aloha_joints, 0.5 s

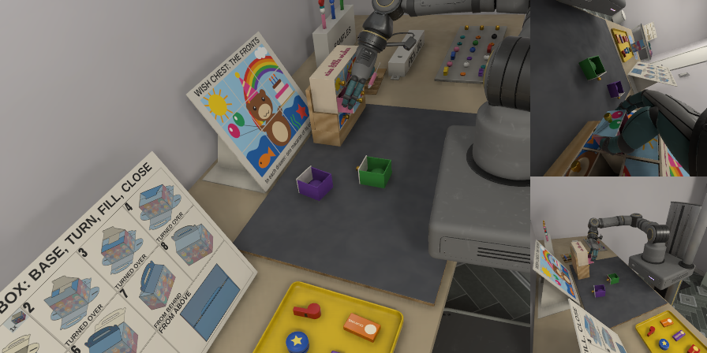R joints 108 85 88 105 -45 69 -104, 388 -206 125, 37 -2 -93, 9 100 2, 47, tips 13 10 104, 17 69 105, 4 70 105. Torso joints 574. Base. Camera 118 723 677, 41 -68 -61, -91 -37 -19
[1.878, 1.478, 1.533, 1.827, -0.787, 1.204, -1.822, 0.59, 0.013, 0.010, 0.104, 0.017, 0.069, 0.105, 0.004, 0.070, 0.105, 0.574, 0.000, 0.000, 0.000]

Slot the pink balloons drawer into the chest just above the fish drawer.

[1.825, 1.484, 1.528, 1.769, -0.779, 1.215, -1.831, 0.40, 0.014, 0.020, 0.104, 0.017, 0.064, 0.105, 0.004, 0.066, 0.104, 0.574, 0.000, 0.000, 0.000]
